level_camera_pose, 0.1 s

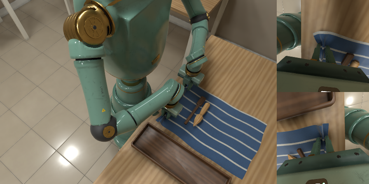R 128 865 429, 0 100 0, -80 0 60, 17. L 246 865 589, 0 100 0, 79 0 -61, 17. Base. Camera 878, 0 84 54, 100 0 0
R532716357500600500420500560017 L561716397500600500579500439017 B500500500

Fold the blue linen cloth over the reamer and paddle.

R533717357500600500420500560013 L562717397500600500579500439012
